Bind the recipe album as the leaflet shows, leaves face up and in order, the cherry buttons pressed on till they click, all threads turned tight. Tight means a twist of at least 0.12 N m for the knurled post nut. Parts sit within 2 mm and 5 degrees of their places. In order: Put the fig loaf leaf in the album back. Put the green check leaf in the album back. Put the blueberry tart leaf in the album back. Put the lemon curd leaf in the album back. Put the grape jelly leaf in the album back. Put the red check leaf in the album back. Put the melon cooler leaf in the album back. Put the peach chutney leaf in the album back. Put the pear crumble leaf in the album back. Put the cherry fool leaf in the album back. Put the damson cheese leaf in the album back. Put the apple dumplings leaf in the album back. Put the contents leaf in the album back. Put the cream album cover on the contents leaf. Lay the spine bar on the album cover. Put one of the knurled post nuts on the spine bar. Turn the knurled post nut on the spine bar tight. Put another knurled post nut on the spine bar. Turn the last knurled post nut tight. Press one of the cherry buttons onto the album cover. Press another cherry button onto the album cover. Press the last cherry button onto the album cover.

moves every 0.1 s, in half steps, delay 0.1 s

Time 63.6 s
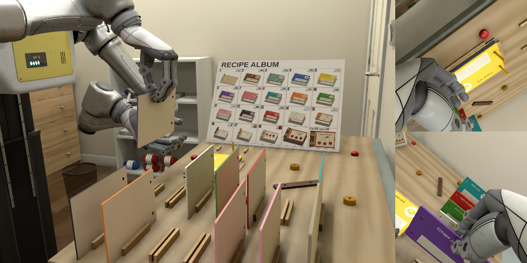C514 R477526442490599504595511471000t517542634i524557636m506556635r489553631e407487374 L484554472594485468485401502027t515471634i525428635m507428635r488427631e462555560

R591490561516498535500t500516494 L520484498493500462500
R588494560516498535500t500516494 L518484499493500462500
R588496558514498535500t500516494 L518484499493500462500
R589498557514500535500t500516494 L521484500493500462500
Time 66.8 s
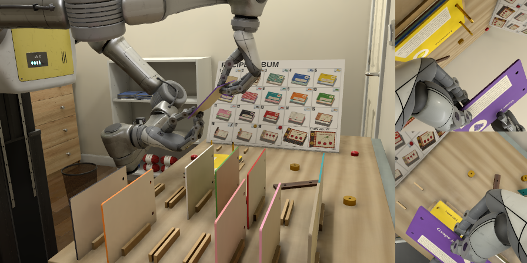C514 R513528472434571526570570485000t517542634i525557636m506556635r489553631e449483422 L494545470566429475429430513003t517460634i525441636m507440635r488439631e469548559

Rt498516494 Lt500497499i499504499m499500500r500506500
R496498501t498517493i498491496 Lt501490496i498507497m499500499r500505500
Rt498517493m500498499 Lt502483494i498510496m500502498
Rt498517493 Lt502483493i498511495m500503498
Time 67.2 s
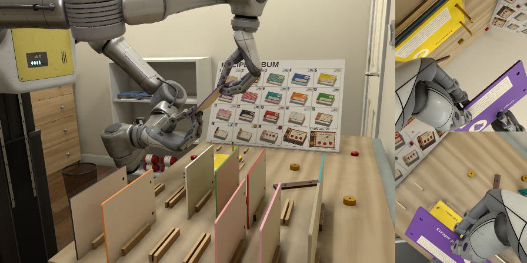C514 R513528473434571526570570485000t517542634i526557636m506556635r489553631e449483422 L494545470566429475429430513001t517460634i525442636m506443635r488445631e469548559

Rt498517494 Lt501484494r501503498
Rt497517494 Lt501485495r501504498
Rt497517494 L496498499t501485495
Rt497517494 Lt501484494i497511496r500502499
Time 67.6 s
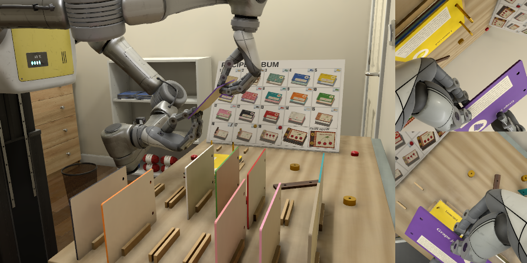C514 R513528473434571526570570485000t517542634i526557635m506556635r489553631e449483422 L494545470566429475430430513000t517458634i526443636m506444634r489447631e469548559

Rt497517494 Lt501484494
Rt497517494 Lt501484494r500503499
Rt497517493 Lt501485494
Rt498513495i498493497r500498499 Lt501485494
Rt499504499i499498499m500499500r500499500 Lt501485494
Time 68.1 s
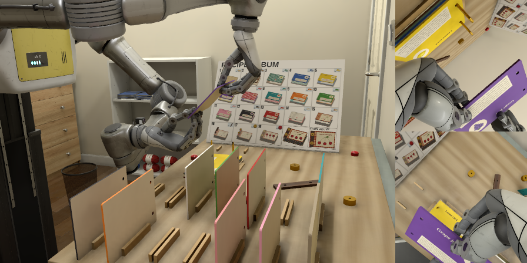C514 R513528472434571526570570485000t517542634i526557636m506556635r489553631e449483422 L494544470566429475430430513000t517458634i525443636m506444634r489447632e469548559

Rt500499500i500501500m500501500r500501500 Lt501485494
Lt501485495
R499494496i500501500m500501500r500501500 Lt501485495
R515478473499500496500t500499500i500501500m500502500r500502500 Lt501485495
R528466444498500492500t500498500i500503500m500503500r500503500 L498500499501500502500t501484495
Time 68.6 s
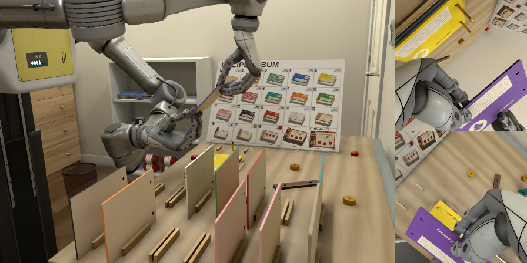C514 R513527472434571526570570485002t517540634i526559636m506557635r489555632e449483422 L494545470566429475430430513000t517458634i525443636m506444634r489447631e469548559

R517476416494500485500t499494500i500507500m500508500r500508500 L493508496504502513500t501484494
R496500399492502479500t499491500i500510500m500511501r500514500 L486514494508502527500t501484494
R482512389491502476500i499509500m500510501r500509499e449512404 L481518491510502535500t501485494r500503498
R479514385491500476500r500508500 L480518489512502534500t501485494
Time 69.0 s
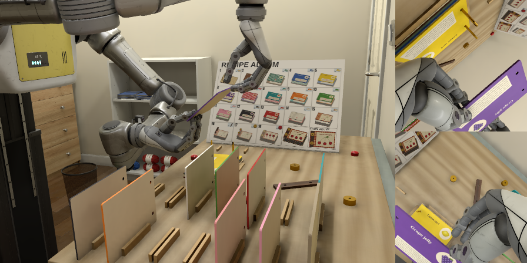C514 R518524457441578523576563482015t516534634i526566636m506565635r489563632e446480414 L493547469572436473437424512000t517458634i525442636m506444634r489447631e468549560

R482514389489500476500t500499500 L483520492512502534500t500485494
R483516392489502478500 L486520494510500535500t500485495m500501500r500502499
R484516394491502477500 L486518494510500535500t500485495
R483516390491500477500 L486520494510502535500t500485495
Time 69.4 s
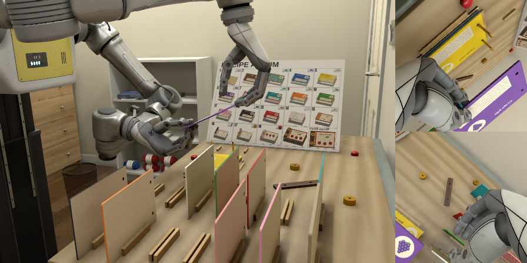C514 R515527436454587518584549478024t515530634i525571636m506571636r489571631e433483396 L491551467583455468455411507000t517458634i525443636m506444634r489447631e465552559

R483516390491500476500 L486524496510502535500t500485494
R481516391489502476500e431512443 L489532497510502535500t500485494
R482516393489502478500 L493540498510500535500t500485494i498511496
R484516394489500478500 L498544501509500531500t500485495
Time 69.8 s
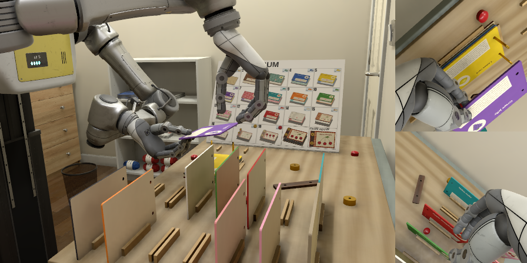C514 R512532411471595512592531475024t515531634i525571636m506571636r489571631e419487382 L488559465592482464481402499000t517458634i525443636m506444634r489447631e461555559

R484516394491500477500 L499530502506500519500t500485495
R483518392491502476500 L499512504t500485494
R482520395491502476500 Lt500485494
R484530403489502478500 Lt500485494
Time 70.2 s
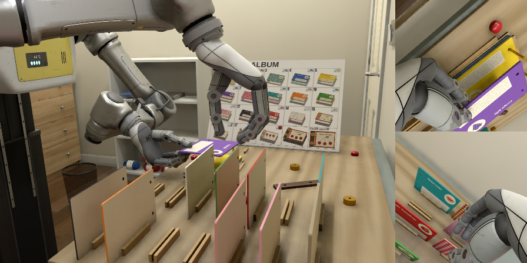C514 R510535388487599506595514473024t515531634i525571636m506571636r489571631e405490373 L488566465593498464495400495000t517458634i525443636m506444634r489447631e459556559

R488556429493502483500e461530486 Lt500485495
R492578457495500489500 Lt500485495
R495560483 Lt500485495
Lt500485494i498510496
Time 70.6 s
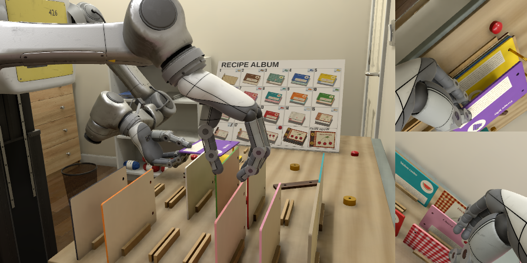C514 R508546372499600501596502472024t515531634i525571636m506571636r489571631e395496370 L488566465593498464496400495000t517458634i525443636m506444634r489447631e459557559

L499498502t500485494
Lt500485494
Lt500485495m500502499r500502499
Lt500485495
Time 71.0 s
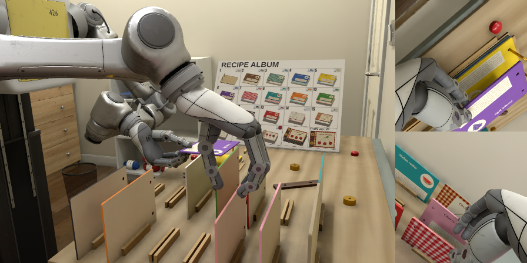C514 R508549371499600500596501472024t515531634i525571636m506571636r489571631e395497370 L488566465593498464495400495000t517458634i525443636m506444634r489447631e459557559

R501498504 L501498502t500485495
L501498504t500485494
Lt500485494
R499498504 Lt500485494
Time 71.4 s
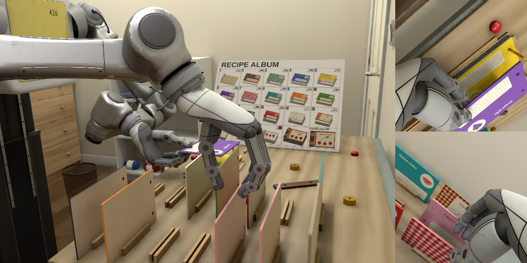C514 R508550371499600500596501472024t515531634i525571636m506571636r489571631e395497370 L489566465593498464495400495000t517458634i525443636m506444634r489447631e460556559

Lt499485495
Lt499485495
R499508502 L504500513t499485495
R499528504499500498500 L509500533499498498500t499485494
R499540504 L514500540t499485494
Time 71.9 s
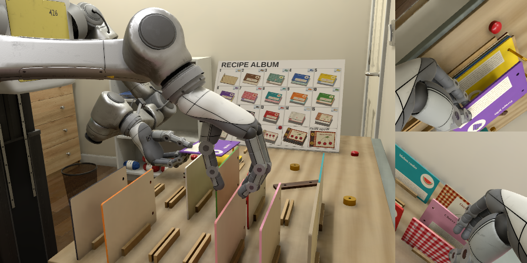C514 R508550371499600500596501472024t515531634i525571636m506571636r489571631e395498370 L489566466593498464495400495000t517458634i525443636m506444634r489447631e460556560

R499540504 L510500528498498501500t499485494
R498528501 L504500513498498501500t499485495
R498514501 Lt499485495
L499500502t499485495
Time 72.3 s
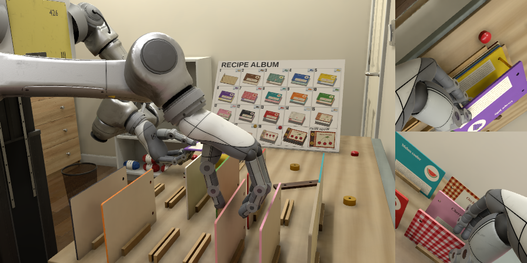C514 R509558371500600500596500472024t515531634i525571636m506571636r489571631e395502371 L491566471594497465496400496000t517458634i525443636m506444634r489447631e460556565

L499502502t499485494
L499504504t499485494
L499506504t499485494
L499506502t499485495
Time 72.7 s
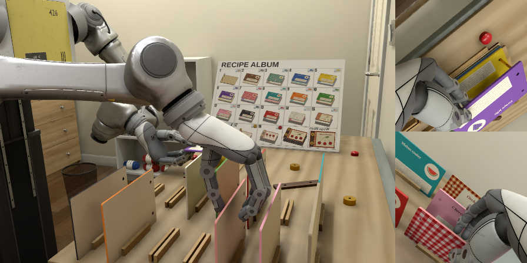C514 R509559371500600500596500472024t515531634i525571636m506571636r489571631e395503371 L491567472594497465495400496000t517458634i525443636m506444634r489447631e460557565

L498506501t499485495
L499508502492500502500t499485495
L499512504479500508500t499485494
L500512506476500509500t499485494
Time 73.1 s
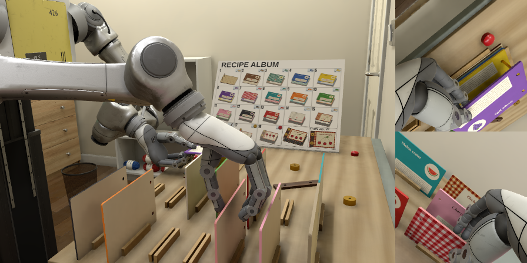C514 R509559371500600500596500472024t515531634i525571636m506571636r489571631e395503371 L491569471594497465496400497000t517458634i525443636m506444634r489447631e459557566

L499504504485500506500t499485494r500502499
Lt499485495
L499498502t499485495
Lt499485495
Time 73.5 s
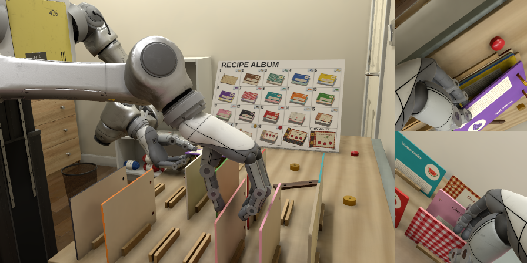C514 R509559371500600500596500472024t515531634i525571636m506571636r489571631e395503371 L491570472594498466501400508000t517458634i525443636m506444634r489447631e458558569

Rt501504500i500496500m500496500r500496500 Lt499492497i499505498m500501499r500501500
R499498504500502500500t501506500i500494500m500494500r500495500 Lt500500499i500501500m500501500r500501500
Ri500494500m500494500r500495500 L499500502504500507500t500501500i500499500m500499500r500499500
Rt501505500i500494500m500494500r500494500 L498502501508500521500
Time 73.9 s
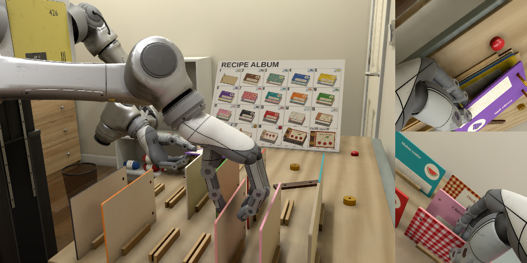C514 R509559371500600500596500471018t516534634i525568636m506567636r489568632e395503371 L491570472594498466501400508000t517459634i525442636m506444634r488447631e458558570

Rt501504500i500494500m500494500r500495500 L496500501513500532500t500500499i500499500m500498500r500498500
Rt501504500i500494500m500494500r500494500 L494500500515500537500t500501500i500499500m500498500r500498500
Rt501504500i500493499m500494499r500494500 L492502500515500537500t499504500i500496500m500496500r500495500
Rt501504500m500495499r500494500 L492502500515500537500
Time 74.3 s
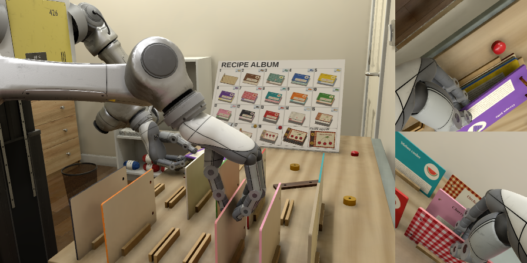C514 R509559371500600500596500471004t517539634i525560636m506560636r489561632e395503371 L490572472592518466520402500003t517460634i525441636m506442634r488444631e459558566

Rt500501500i500498500m500499500r500495500 L490500501511500530500t500502500r500498500
R499496502t501507497i499496498m500499499r500495500 L487498499506500519500t500499500
Rt501514495i498493497m500497498 L487498499502498508500
Rt502518493i498491496m500496497r500496498 L487498499
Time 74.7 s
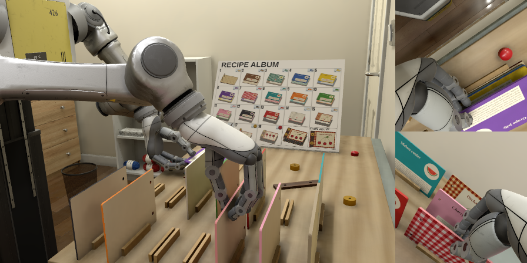C514 R509559371500600500596500471000t517540635i525557636m506557635r489555632e395503371 L488573472586539468539408493009t516463634i525437636m506439634r488440631e459557562

Rt502517494m500496498r500495498 L487498499
Rt501516494 L488498501
Rt501516494r500496498 L488498501i500498500m500499501r500497500
Rt501516494 L488498501i500498499m500498501r500495500
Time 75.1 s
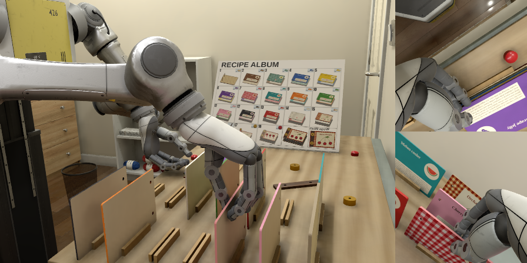C514 R509559371500600500596500471000t517542634i525557635m507556635r488554632e395503371 L486573471586540469540409492008t516462634i525437636m506439634r488441631e458558561

Rt501516494 L490498501i500499499
Rt501516494 Lt500501500
Rt501516494 Lm500499500
Rt501516494
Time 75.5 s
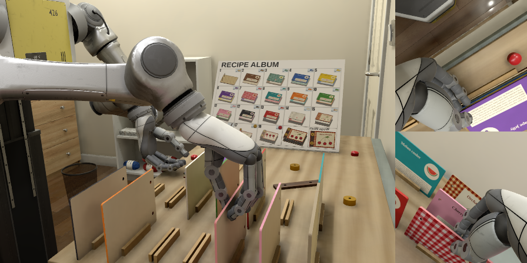C514 R509559371500600500596500471000t517542634i525557635m507556635r488554632e395503371 L484573471586540469540409492011t516463634i525436635m506437635r488436631e458558560

Rt501516494
R499472502t501516494 L495488504500500492500t499504500i500496500m500496500r500496500
R497430503t501516494 L489468505496500478500t499507500i500493500m500493500r500492500
R497394503t501516494 L485450506492500467500t499507500i500493500m500493500
R497382503t501516494 L484444509491500463500
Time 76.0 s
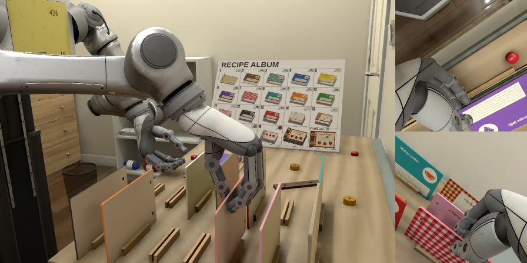C514 R509556371500600501596500471000t517542634i525557635m507556635r488554632e395500371 L484572471588537469537407493015t516465634i525434635m506434635r488433631e458558560

R500384506t501516494e511438495 L488448508493500462500r500498500
R501386510t501516494 L495456504493498462500m500499500
R503402530502500506500t501516494 L502464501493498460500
R506428565506500513500t501516494 L509472502493500460500
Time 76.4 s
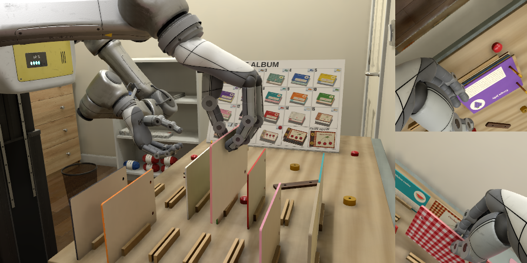C514 R509530372501600500596500471000t517542634i525557635m507556634r488553631e395488369 L482559472594509468509400498027t515471634i525428635m506428635r488427631e461555560

R513458594508498521500t501516494 L515480502493500462500
R515482610509498524500t501516494 L519484501493500462500
R514496613509498524500t501516494m500497499 L519484501493500462500
R512500613509498524500t500516494e571488544 L518484499493500462500
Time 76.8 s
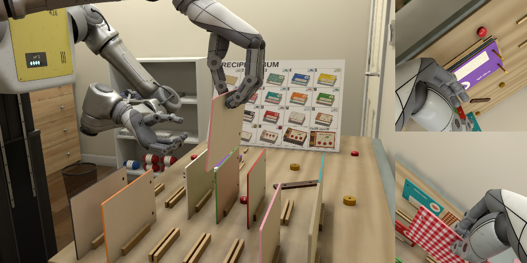C514 R510520388489599505595512472000t517542634i525557635m507556634r488553631e406482373 L485553472593482469482402503027t515471634i525428635m506428635r488427631e465552560

R512500613509498524500t500516494 L518484499491500463500
R514500613509500524500t500516494 L520484498491500463500e502498508
R514500613509500524500t500516494 L521486500493500462500e496504509
R514498613509498523500t500516494 L521484500493500462500
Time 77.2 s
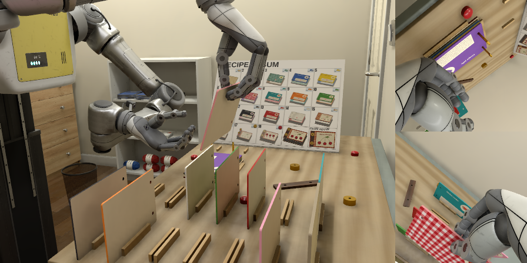C514 R512521411472595512592530474000t517542634i525557635m507556635r488553631e420480382 L488549471585456471456410508027t515471634i525428635m506428635r488427631e467550560

R512500613511498522500t500516494 L521484500493500462500
R512502613511498524500t500516494 L522484498494500464500
R512502613509498524500t500516494 L516486499496500472500
R512500613509498523500t500516494 L508490500497500484500
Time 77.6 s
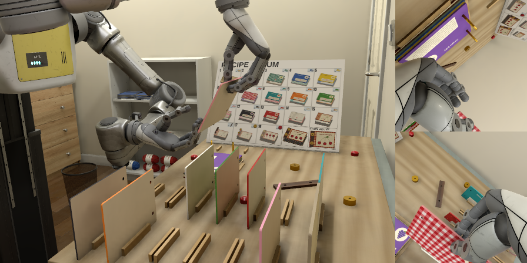C514 R515521434456588518585547478000t517542634i525557635m507556635r488553631e433480396 L492545471570434473434425512027t515471634i525428635m506428635r488427631e469548560

R512502613509500523500t500516494
R511502611511500522500t500516494e555492597
R508506606508498521500t500516494
R499510596507498519500t500516494
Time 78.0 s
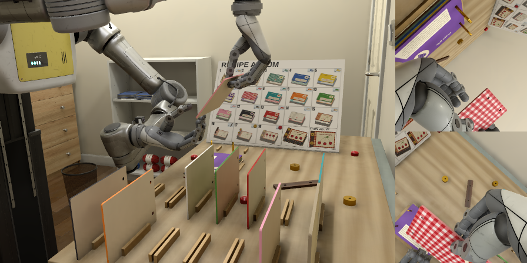C514 R517522454444579522578560481000t517542634i525557635m507556635r488553631e445478414 L494544470565429474429430513027t515471634i525428635m506428635r488427631e470547560

R486520575506500513500t500516494
R473530545504500505500t500516494
R472526518t500516494
R480512504t500516494
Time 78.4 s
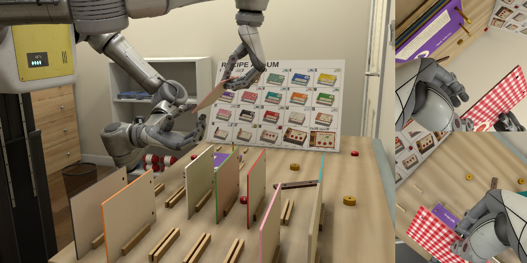C514 R516525472434571525570570485000t517542634i525557635m507556635r488553631e450481424 L494544471566429474430430513027t515471634i525428635m506428635r488427631e470547560

Rt500516494
Rt500516494 L499500502
Rt500516494
R498498501t500516494
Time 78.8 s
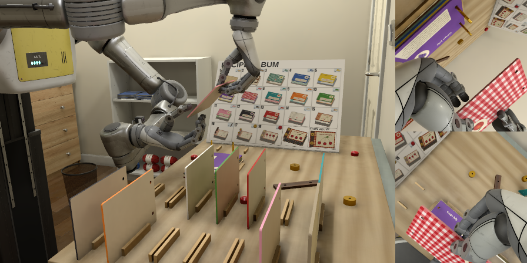C514 R513528473435571526570570485000t517542634i525557635m507556635r488553631e449482422 L494544471566429474430430513027t515471634i525428635m506428635r488427631e470547560

Rt500516494
R497498497t500516494
Rt500516494
Rt500516494
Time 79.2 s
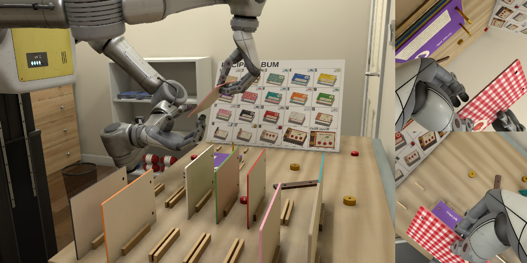C514 R513528473435571526570570485000t517542634i525557635m507556635r488553631e449482422 L494544471566429474430430513027t515471634i525428635m506428635r488427631e470547560

Rt500516494
Rt499516494
Rt499516494 Lt500498500i500501500m500501500r500502500
Rt499516494 L499496498498500501500t501495500i500504500m500505500r500505500
Rt499516494 L501496496i500504500r500505500
Rt499516494 L499496496498500501500t501496500i500505500m500505500r500505500
Rt499516494 Lt501496500i500505500m500505500r500505500
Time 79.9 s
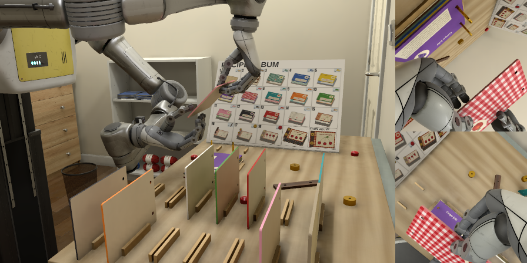C514 R513528473435571526570570485000t517542634i525557635m507556635r488553631e449483422 L494544470566429475430430513021t516468634i525430635m506431635r488430631e470547559

Rt499516494 L498498501i500505500m500505500r500505500
R496498501t499516494 Lt501496500i500505500m500505500r500505500
Rt499516494 Lt501496500i500505500m500505500r500506500
Rt499516494 Li500505500m500505500r500506500
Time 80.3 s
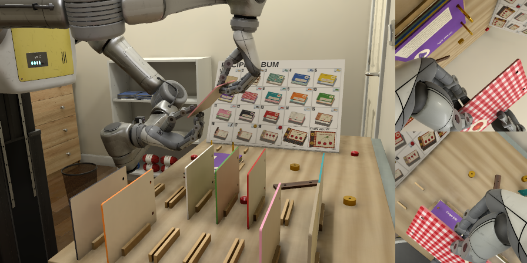C514 R513528473435571526570570485000t517542634i525557635m507556635r488553631e449483422 L494544470566429475430430513009t516463634i525437635m506438635r488437632e470547559

Rt499516494 Lt501496500i500505500m500505500r500506500
Rt499516494 Lt501496500i500505500m500505500
Rt499516494 Lt500498499i499502499m500500499r500503500
Rt499516494 Lt501492497i498505498m500501499r500503500
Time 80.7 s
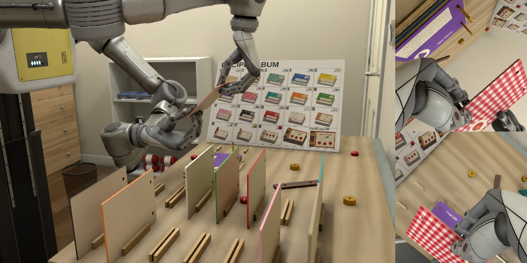C514 R513528473435571526570570485000t517542634i525557635m507556635r488553631e449483422 L494544470566429475430430513001t517460635i526442636m506444636r488444632e470547559

Rt499516494 Lt501485494i498508496m500502498
Rt499516494 Lt501484494i498509496m500504498
Rt499516494 Lt501485495i498510496r500504498
Rt499516494 Lt501485495
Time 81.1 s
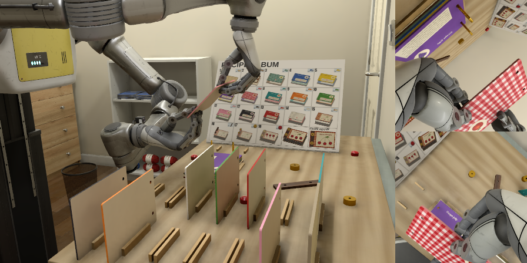C514 R513528473435571526570570485000t517542634i525557635m507556635r488553631e449483422 L494544470566429475430430513000t517458634i525442635m507444635r488446632e470547559

Rt499516494 L496498499t501485495
Rt499516494 Lt501485495
Rt499516494 Lt501485495
Rt499516494 Lt501485495
